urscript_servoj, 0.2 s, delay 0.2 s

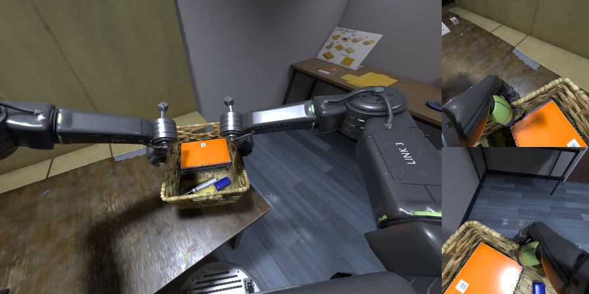R joints 97 27 -109 101 -116 86 -8, 544 -126 887, 40 31 -86, 13 -95 -28, 7, tips 15 41 124, 21 63 125, 4 62 125, -13 60 122, -28 58 109. L joints 105 25 -120 101 -110 78 -5, 543 136 883, 40 -30 -87, -12 -95 27, 7, tips 16 -30 123, 22 -52 126, 3 -51 125, -13 -50 122, -28 -88 110. Torso joints 378. Base. Head -8 46. Camera 106 -9 1348, 69 -10 -72, -14 -99 0
servoj([1.6922, 0.4789, -1.9110, 1.7654, -2.0253, 1.4978, -0.1445]) # right
rq_move(237) # right
set_thumb([0.015, 0.041, 0.124]) # right
set_index([0.021, 0.063, 0.125]) # right
set_middle([0.004, 0.062, 0.125]) # right
set_ring([-0.013, 0.060, 0.122]) # right
set_little([-0.028, 0.058, 0.109]) # right
servoj([1.8267, 0.4351, -2.1030, 1.7698, -1.9283, 1.3632, -0.0832]) # left
rq_move(237) # left
set_thumb([0.016, -0.030, 0.123]) # left
set_index([0.022, -0.052, 0.126]) # left
set_middle([0.003, -0.051, 0.125]) # left
set_ring([-0.013, -0.050, 0.122]) # left
set_little([-0.028, -0.088, 0.110]) # left
set_torso([0.378])
set_base([0.000, 0.000, 0.0000])
set_head([-0.1389, 0.8014])

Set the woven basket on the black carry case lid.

servoj([1.6956, 0.4828, -1.9076, 1.7730, -2.0227, 1.4998, -0.1416]) # right
rq_move(255) # right
set_thumb([0.018, 0.068, 0.110]) # right
set_index([0.020, 0.045, 0.118]) # right
set_middle([0.005, 0.054, 0.121]) # right
set_ring([-0.012, 0.055, 0.120]) # right
servoj([1.8308, 0.4392, -2.1005, 1.7779, -1.9274, 1.3642, -0.0799]) # left
rq_move(255) # left
set_thumb([0.018, -0.055, 0.113]) # left
set_index([0.019, -0.033, 0.117]) # left
set_middle([0.004, -0.043, 0.121]) # left
set_ring([-0.012, -0.047, 0.121]) # left
set_little([-0.028, -0.089, 0.110]) # left
set_base([-0.016, -0.044, -0.2004])
set_head([-0.1367, 0.8010])
